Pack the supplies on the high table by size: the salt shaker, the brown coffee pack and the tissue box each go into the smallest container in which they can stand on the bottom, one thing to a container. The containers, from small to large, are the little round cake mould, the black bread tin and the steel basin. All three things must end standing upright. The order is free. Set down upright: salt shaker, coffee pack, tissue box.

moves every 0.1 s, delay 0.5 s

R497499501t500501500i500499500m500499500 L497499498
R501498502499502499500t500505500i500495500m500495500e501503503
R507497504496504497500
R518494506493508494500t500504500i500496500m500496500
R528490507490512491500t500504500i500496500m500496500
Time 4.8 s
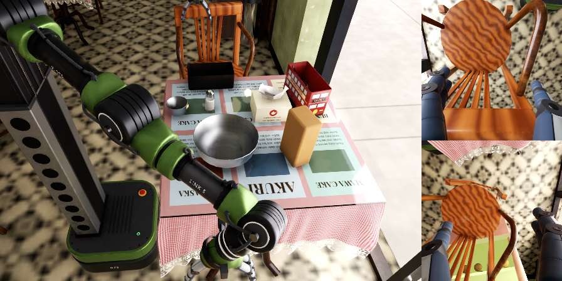C546 R507685317500600500600500509126t500425646i512574647m488574647e456608368 L476686656500600500400500491126t500575645i512426647m488426647e436606597

R536486509489516488500t500504500i500496500m500496500
R539483511489517487500t500504501i500497501m500497501
R540481513490518486500t500515503i500489502m500489502
R539479514491518486500t500503500i500498500m500498500
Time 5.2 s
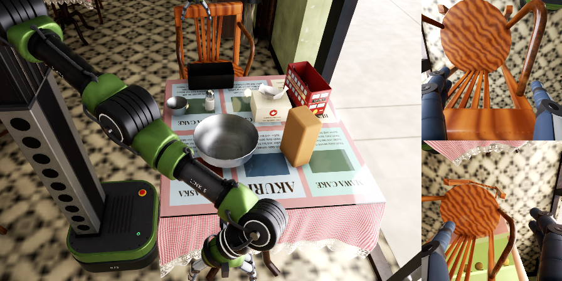C546 R508685317502600498600499507122t500430646i512569647m488569647e456609369 L476686656500600500400500491126t500575645i512426647m488426647e436606597

R539478516493519486500t500510501i500492501m500492501
R537477517494519485500t500498499i500502499m500502499
R536475519495520485500t500494498i500505498m500505498
R534474520496520485500i500506498m500506498
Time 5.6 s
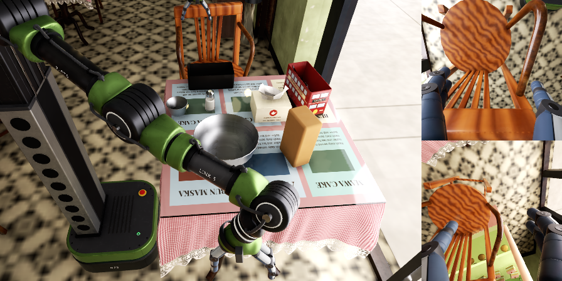C546 R522680320514597483598484488109t500437647i512563648m488563648e459610374 L476686656500600500400500491126t500575645i512426647m488426647e437605597

R533472522497520486500i500504499m500504499
R532472523498520486500
R531472526499520486500t500499500
R529473529500521486500
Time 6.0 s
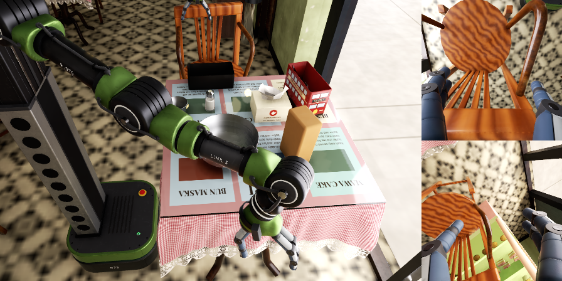C546 R536673325525592471589467469103t500440647i512560648m488560648e462610378 L476686656500600500400500491126t500575645i512426647m488426647e437605598

R526473531502521487500
R524472533503521487500
R522472533504521488500
R520472532505521489500
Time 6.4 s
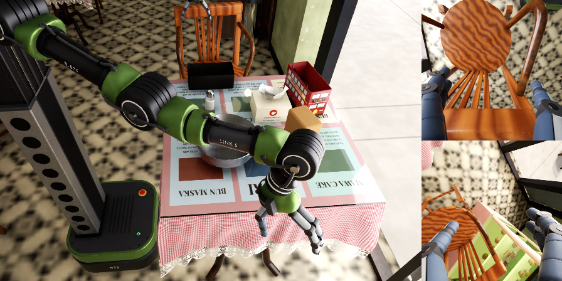C546 R546665332530588463576454453112t500436645i512564647m488564647e464610382 L476686656500600500400500491126t500575645i512426647m488426647e437605597

R518473533506522490500
R517474534507522490500
R515476537507522491500
R513478537508522491500
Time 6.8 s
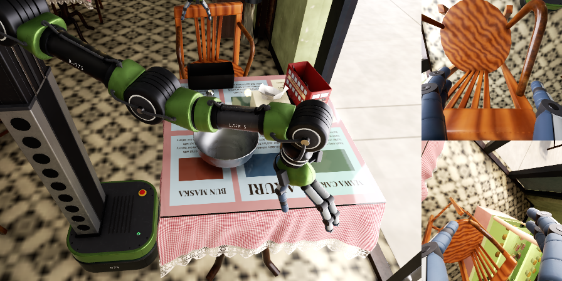C546 R555656342533584456555445437112t500435645i512564647m488564647e466610387 L476686656500600500400500491126t500575645i512426647m488426647e437605598

R510480538508522493500
R508482539509522493500
R507485540510522494500
R506487540510522495500
